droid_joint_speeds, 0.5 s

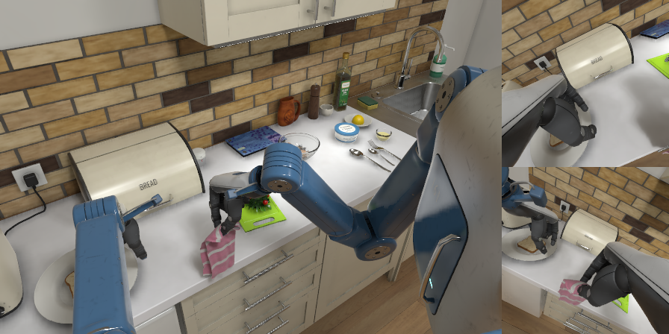R joints 10 11 -21 139 -20 -115 58, 580 -205 1110, 20 12 -97, 72 -69 6, 0, tips 22 55 175, 23 76 176, 9 64 89, -14 61 80, -31 59 72. L joints 69 13 -81 73 72 -49 18, 804 -164 1039, -16 -16 -97, -72 69 0, 23, tips 22 -35 177, 22 -98 178, 9 -62 105, -14 -57 94, -30 -56 85. Torso joints 568. Camera 370 439 1765, 16 -80 -58, -98 -19 -2

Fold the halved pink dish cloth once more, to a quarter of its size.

[0.00, 0.00, 0.00, 0.00, 0.00, 0.00, 0.00, 1.00, 0.000, 0.000, 0.000, 0.000, 0.000, 0.000, 0.000, 0.000, 0.000, 0.000, 0.000, 0.000, 0.000, 0.000, 0.000, 0.00, 0.00, 0.00, 0.00, 0.00, 0.00, 0.00, 0.83, 0.000, 0.000, 0.000, 0.000, 0.000, 0.000, 0.000, 0.000, 0.000, 0.000, 0.000, 0.000, 0.000, 0.000, 0.000, 0.000]
